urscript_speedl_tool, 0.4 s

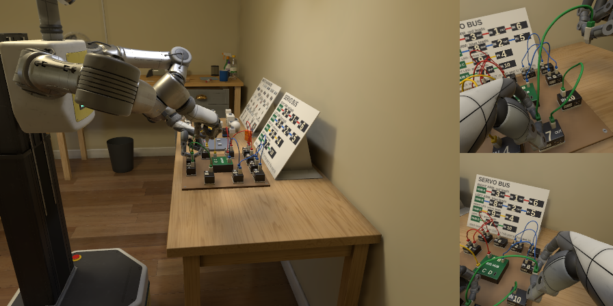R -75 336 1050, -4 91 40, 100 2 7, 0, tips 18 41 122, 20 64 124, 7 48 68, -11 47 60. L -140 452 1171, 5 92 -38, -98 -2 -18, 0, tips 18 -40 122, 20 -62 123, 7 -49 68, -11 -46 60. Base. Camera 1285, 0 35 94, 100 -1 0

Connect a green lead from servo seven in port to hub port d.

speedl(in_tool([0.000, 0.000, 0.000, 0.00, 0.00, 0.00]), a=5) # right
rq_move(255) # right
set_thumb([0.000, 0.000, 0.000]) # right
set_index([0.000, 0.000, 0.000]) # right
set_middle([0.000, 0.000, 0.000]) # right
set_ring([0.000, 0.000, 0.000]) # right
speedl(in_tool([-0.006, 0.000, 0.013, 0.00, 0.00, 0.00]), a=5) # left
rq_move(255) # left
set_thumb([0.000, 0.000, 0.000]) # left
set_index([0.000, 0.000, 0.000]) # left
set_middle([0.000, 0.000, 0.000]) # left
set_ring([0.000, 0.000, 0.000]) # left
set_base([0.000, 0.000, 0.000])
